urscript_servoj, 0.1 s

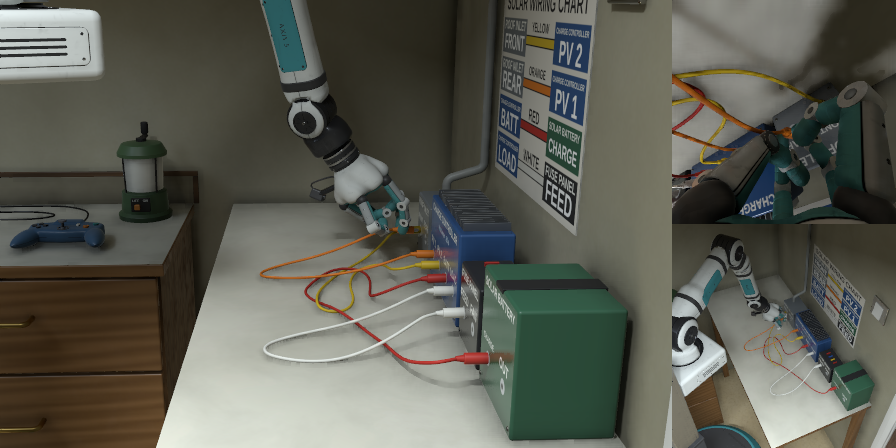R joints -15 68 94 62 -23 -27, 680 77 62, 53 -22 -82, 75 -32 57, 25, tips 0 28 100, 26 -8 108, 12 11 146, -12 11 145, -25 -8 109. Torso joints 880. Base. Camera -27 -1052 456, 45 85 -28, 89 -46 0
servoj([-0.2625, 1.1877, 1.6444, 1.0826, -0.4064, -0.4779])
rq_move(215)
set_thumb([0.000, 0.028, 0.100])
set_index([0.026, -0.008, 0.108])
set_middle([0.012, 0.011, 0.146])
set_ring([-0.012, 0.011, 0.145])
set_little([-0.025, -0.008, 0.109])
set_torso([0.880])
set_base([0.000, 0.000, 0.0000])

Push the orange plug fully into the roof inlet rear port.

servoj([-0.2743, 1.1384, 1.6856, 1.1502, -0.4134, -0.5124])
rq_move(239)
set_middle([0.001, 0.009, 0.141])
set_ring([0.000, 0.008, 0.140])
set_base([0.000, 0.000, -0.0006])
